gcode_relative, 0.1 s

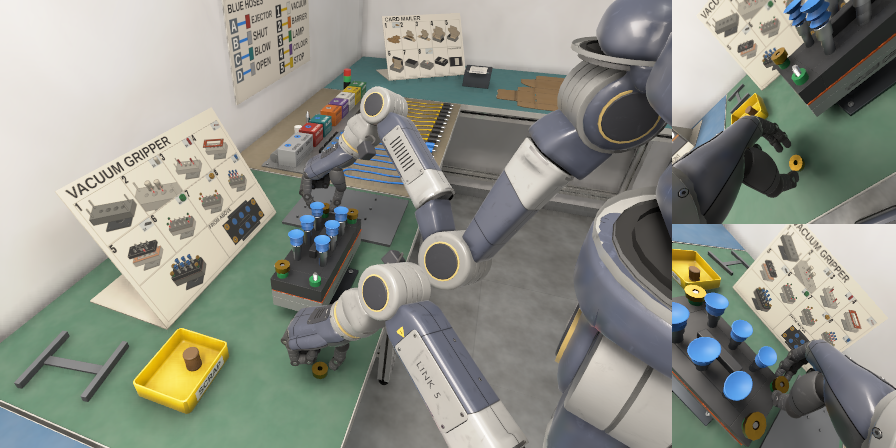R 512 -274 935, -1 0 -100, 95 31 -1, 19, tips 15 28 124, 23 61 125, 6 63 126, -10 40 65, -21 40 59. L 389 13 843, 0 0 -100, -100 0 0, 36, tips 16 -21 124, 24 -72 126, 6 -73 125, -10 -40 66, -21 -39 60. Base. Camera 194 401 1411, 32 -75 -57, -92 -40 0

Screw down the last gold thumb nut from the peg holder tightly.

T1 G91 G1 X0.3 Y-0.8 Z0.4 A-0.2 B-0.1 C-11.3 S3.0
T1 M100 (thumb) 0.5 1.7 -0.6
T1 M100 (index) -0.1 -0.9 -0.3
T1 M100 (ring) 0.0 -0.1 -1.6
T1 M100 (little) 1.0 0.0 -1.4
T2 G91 G1 X0.0 Y0.0 Z0.0 A0.0 B0.0 C0.0 S36.6
